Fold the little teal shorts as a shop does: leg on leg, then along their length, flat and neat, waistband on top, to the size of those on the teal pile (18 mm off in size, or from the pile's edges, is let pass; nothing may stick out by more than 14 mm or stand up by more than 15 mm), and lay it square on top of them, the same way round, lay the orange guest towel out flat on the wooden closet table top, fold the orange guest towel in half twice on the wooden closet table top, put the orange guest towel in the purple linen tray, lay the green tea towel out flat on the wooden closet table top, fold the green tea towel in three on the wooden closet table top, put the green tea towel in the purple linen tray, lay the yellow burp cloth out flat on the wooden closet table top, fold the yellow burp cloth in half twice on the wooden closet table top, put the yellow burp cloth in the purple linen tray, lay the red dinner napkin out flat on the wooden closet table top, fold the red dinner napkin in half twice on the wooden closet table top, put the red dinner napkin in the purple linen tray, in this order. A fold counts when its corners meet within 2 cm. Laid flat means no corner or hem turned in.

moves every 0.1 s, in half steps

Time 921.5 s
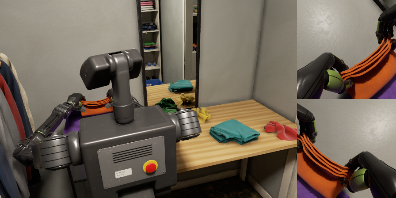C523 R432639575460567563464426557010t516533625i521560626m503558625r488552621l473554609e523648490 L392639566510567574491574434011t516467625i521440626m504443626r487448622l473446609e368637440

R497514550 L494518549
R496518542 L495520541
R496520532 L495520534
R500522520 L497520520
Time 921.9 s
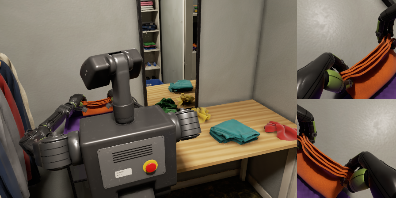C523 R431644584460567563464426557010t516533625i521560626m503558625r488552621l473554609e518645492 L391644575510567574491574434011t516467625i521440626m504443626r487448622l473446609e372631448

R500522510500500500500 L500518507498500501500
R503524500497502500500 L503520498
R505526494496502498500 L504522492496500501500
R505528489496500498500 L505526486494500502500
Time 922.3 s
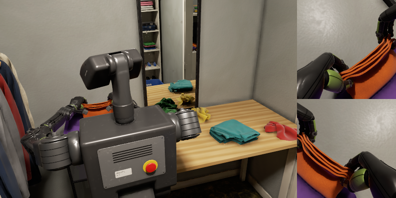C523 R431650584461569562464427558010t516533625i522560626m503558625r488552621l473554609e516646491 L391650575510569572491573432011t516467625i521440626m504443626r487448622l473446609e373630449

R503528488496500498500 L505526484
R504528485496500498500 L505528484496500501500
R504526482498500497500 L504528482494500499500
R505526484496500495500 L505524484496500501500
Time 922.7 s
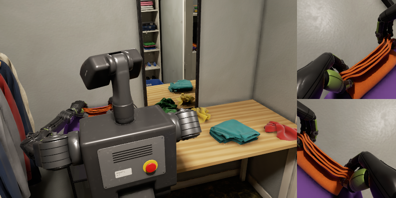C523 R431656581463571560462429560010t516533625i521559626m503558625r488552621l473554609e517649489 L391656572510571570490570430011t516467625i521440626m504443626r487448622l473446609e373634447

R505522484496500498500e509504499 L505524484496500501500
R505520484496500498500e509506499 L505518486496500501500
R507520485496500498500e506508495 L505520484
R505518484 L507518482497500502500
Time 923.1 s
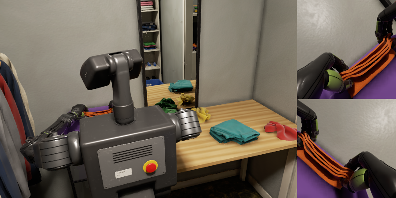C523 R432662578464573558461432562010t516533625i521559626m503558625r488552621l473554609e519652488 L392661569509573568490568428011t516468625i521440626m504443626r487448622l473446609e373637445

R506516481497500500500 L506518481496500501500
R506518481496500498500 L506516481496500501500
R507518482 L506516481
R505512486499500498500 L505512484498500501500
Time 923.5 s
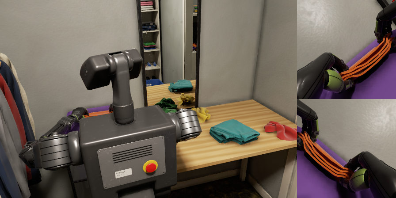C523 R433666574465575556460433563011t516533625i522559626m503558625r488552621l473554609e520654486 L393665566509575566490567426011t516468625i521441626m504443626r487448622l473446609e372641442

R505508489 L505508486
R504502492499500498500 L504502492498498501500
hold
hold
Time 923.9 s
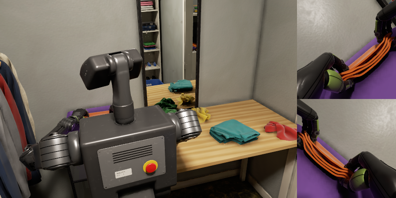C523 R433667573465575556460434564011t516533625i521559626m503558625r488552621l473554609e521655485 L393666565508575565490566425011t516468625i521441626m504443626r487448622l473446609e373643441

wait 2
R502496499 L502496499
R500494500 L502494499
R500492503t499503499i499498499m501500500r500502500l499502500 L503492500t499496499i500501500m500501500r500498500l499498500
R500492503t499499499i500502499m500503500r499508501l500507500 L502492503t499500499i500498500m500496500r500492500l499492500
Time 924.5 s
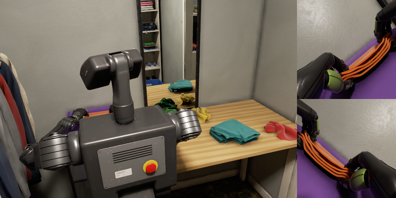C523 R433666574465575556460434564011t516533625i521559626m504558625r488552621l473555609e521655485 L393666565508575565490566425011t516468625i521441626m504443626r487448622l473446609e373643441

R498490504t499497499i500505499m500506500r500508500l500509500 L504492505t499502499i500496500m500493500r501493499l498489500
R496490505r500510500l500508500 L505490506r500490500l500492500
R496490505t500493500i500508500m500509500r500509500l500510500 L505490506t499506499i500492499m500491499r500491500l501490500
R496492505t500494500m500506500r500509500l500508500 L505490506i500494500m500495500r500492500
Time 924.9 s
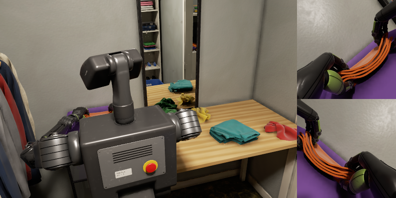C523 R432665575465575556460434564021t515529624i521565625m504565625r488564621l473565609e519653486 L393665567508575565490566425021t515471624i521436625m504435625r488437622l472435609e373641443

R498490504t500492500i500507500m500507500r500509500l500510500 L504490505t500508500i500492500m500492500r500491500l500491500
R500490503t500495500l500506500 L504490502m500495500r500493500l500494500
Rt500495500i500505500m500505500r500506500l500506500 L503492500t500505500i500495500m500495500r500493500l500494500
R503494498 L502494496t500503500m500497500
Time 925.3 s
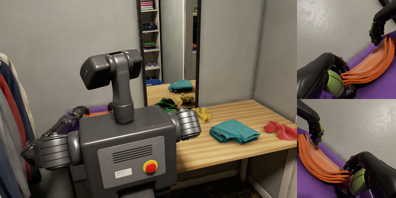C523 R431663576465575556460434564036t515521624i521572625m504572625r488573622l473575609e519652487 L393663568508575565490566425037t515479624i521428625m504427625r488427622l473425609e373640444

R507494492 L500494490
R513494488 L498494484
R517496483 L496496478
R519496479 L496498474
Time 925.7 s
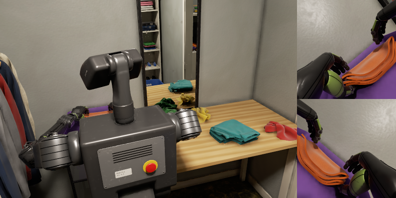C523 R434663573465575556460434564040t515520624i521575625m504574625r488575622l473577609e523654486 L392663565508575565490566425040t515481624i521426625m504426625r488425622l473423609e371642440

R521496477 L492498471
R519496479 L493496473
R519496481 L494494475
R516496481 L498494477
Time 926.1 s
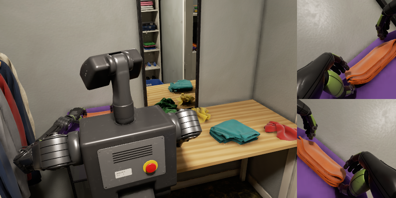C523 R437662570465575556460434564040t515520624i521575625m504574625r488575622l473577609e526656485 L390662560508575565490566425040t515481624i521426625m504426625r488425622l473423609e369643436

R514496485 L499492481
R510492490 L499490486
R507486492 L500486490
R505480494 L501480492
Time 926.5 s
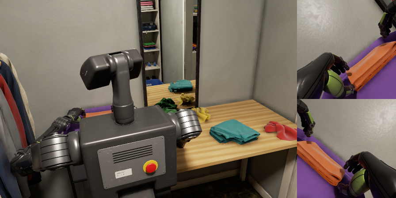C523 R439661568465575556460434564040t515520624i521575625m504574625r488575622l473577609e529657484 L390661557508575565490566425040t515481624i521426625m504426625r488425622l473423609e367644433

R505476494 L501476492
R505474494t500498500i500501500m500501500r500501500l500501500 L501472492499502498500t500501500i500499500m500499500r500499500l500499500
R504474495496498498500e509480516 L502474493497502500500
R502474493493498498500t500496500i500503500m500504500r500503500l500503500e510472520 L504478495494502502500t500504500i500496500m500496500r500497500l500496500e486466508
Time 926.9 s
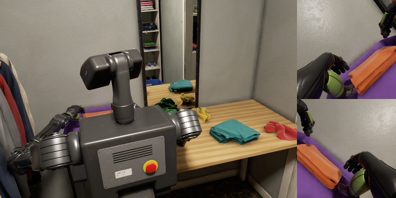C523 R440656567465576555459435564042t515518624i521575625m504575625r488576622l473578609e530655486 L389656556509576564490565425041t515481624i521425625m504425625r488424622l473423609e365641433

R504478492491496494500r500503500l500503500e509470523 L506478495487504502500m500497500r500497500e484454512
R503478490487494492500t500495500i500505500m500505500r500505500l500505500 L504478495482506503500t500505500i500495500m500495500r500495500l500495500e483448515
R503480490485494489500t500497500 L505480494482506503500e489452515
R502478489485494489500t500495500i500505500m500504500r500505500l500504500 L506480495484506505500t500505500i500495500m500495500r500495500l500496500e493456518
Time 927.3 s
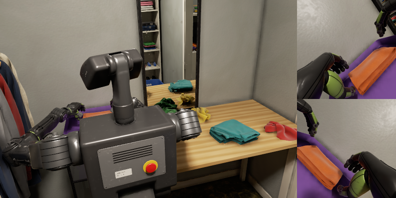C523 R440652565468583547453444568051t515514624i521580625m504580625r487580622l473583609e532648491 L390653555509583555486556419051t515486624i521420625m504420625r488420622l473417609e361631435

R503480488486494491500l500503500 L509480496484506505500i500497500m500497500e499460518
R502484486486494491500t500496500i500503500m500503500r500503500l500503500 L511482495482506503500t500504500i500497500m500497500r500497500l500497500e500466517
R502484489490496493500r500502500 L509482496487504502500i500498500r500498500
R502490489492496493500 L506492495491504501500
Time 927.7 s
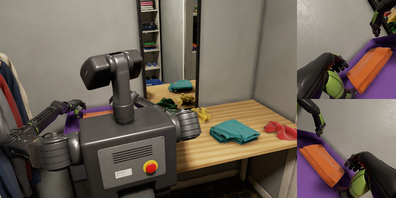C523 R440650562473589537447454571059t515510624i521584625m504584625r487584622l473587609e532642494 L392650554509589545481546413059t515490624i521416625m504416625r488416622l473413609e361624438

L505492496496502501500
hold
R502500499498500501500
hold
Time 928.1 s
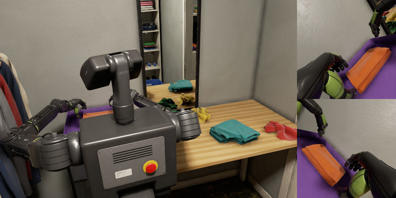C523 R440649561474590535446456572060t515509624i521584625m504584625r487585622l473587609e532641495 L392649553509590543480544412060t515491624i521416625m504416625r488415622l473413609e361623439

hold
L503498498
B500495499
B499485498
